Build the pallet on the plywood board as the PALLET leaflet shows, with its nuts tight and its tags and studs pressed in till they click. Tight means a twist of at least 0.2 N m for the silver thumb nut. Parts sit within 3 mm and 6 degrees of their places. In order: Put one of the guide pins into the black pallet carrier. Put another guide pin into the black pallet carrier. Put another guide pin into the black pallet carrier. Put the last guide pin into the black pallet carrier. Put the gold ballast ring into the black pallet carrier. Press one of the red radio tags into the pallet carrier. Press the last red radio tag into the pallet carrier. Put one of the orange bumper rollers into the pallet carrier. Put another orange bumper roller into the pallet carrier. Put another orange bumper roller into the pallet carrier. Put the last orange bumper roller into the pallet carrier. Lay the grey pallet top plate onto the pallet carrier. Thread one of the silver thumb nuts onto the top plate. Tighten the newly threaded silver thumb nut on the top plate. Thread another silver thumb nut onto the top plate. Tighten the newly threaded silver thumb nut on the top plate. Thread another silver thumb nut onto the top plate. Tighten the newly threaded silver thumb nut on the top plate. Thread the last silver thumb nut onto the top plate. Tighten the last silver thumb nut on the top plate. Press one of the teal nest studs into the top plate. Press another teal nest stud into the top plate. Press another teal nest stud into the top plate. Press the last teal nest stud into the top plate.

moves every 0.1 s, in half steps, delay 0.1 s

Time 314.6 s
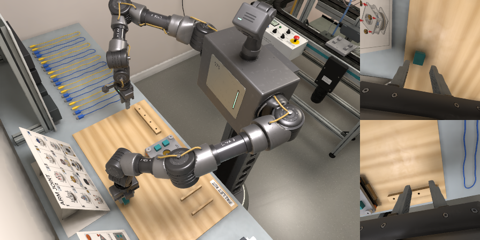C552 R448777488500600500440500580038e446678541 L460798375500600500583500556044e514704362

L502500500
hold
hold
L494516503500504500500
L489534506
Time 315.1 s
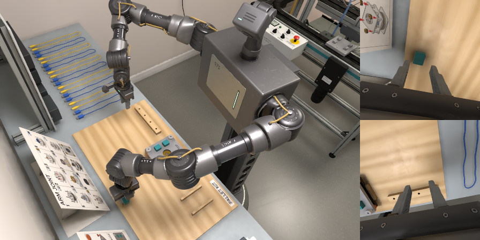C552 R448776488500600500440500580038e446678541 L460799375500600500583500556044e514705363

L491544507500504500500
L496542503
L500526500
hold
hold
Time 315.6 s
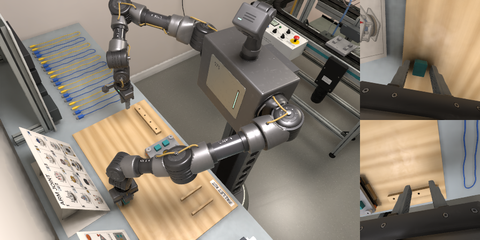C552 R448777488500600500440500580038e446678541 L459807376500600500584500554044e513710369

L502500500498500500460
L500500500498500500460
L500500500500500500460
L500500500500500500469
hold
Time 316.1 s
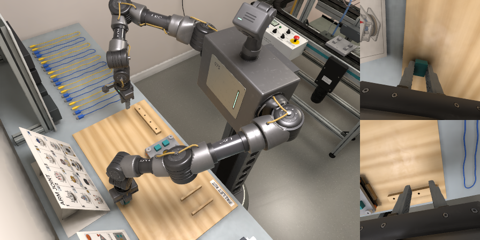C552 R448777488500600500440500580038e446678541 L459807376500600500584500554024e513710369

hold
hold
hold
L500480500
L502456500
L504424501502504500500e498442460
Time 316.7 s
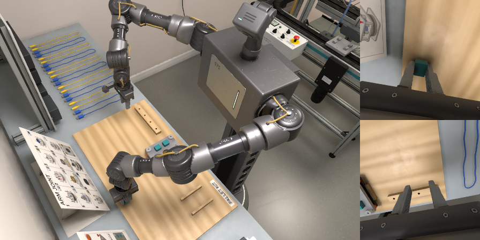C552 R448777488500600500440500580038e446678541 L459806376500600500584501554024e513710368

L512410510502510498500
L526426523502522498500
L537456535500532500500
L543482542500540500500
L543494542500540500500
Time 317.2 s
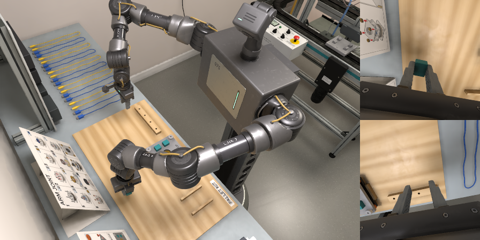C552 R448776488500600500440500580038e446678541 L464789381499600500592501539024e515696357

L543500542502540498500
L543500542502540498500
L541500543500540500500
L541498543500538500500
L543498542500538500500e498486502
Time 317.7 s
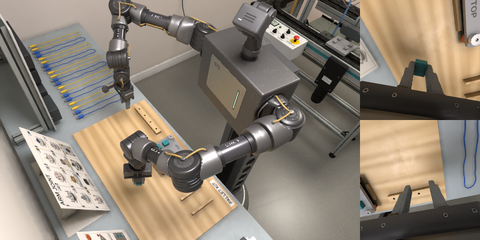C552 R448776488500600500440500580038e446678541 L475789392500600500600500504024e516695355

L542500540500540500500
L542500540500540500500
L543500542502540498500
L543500542500540498500
L543500542500540500500
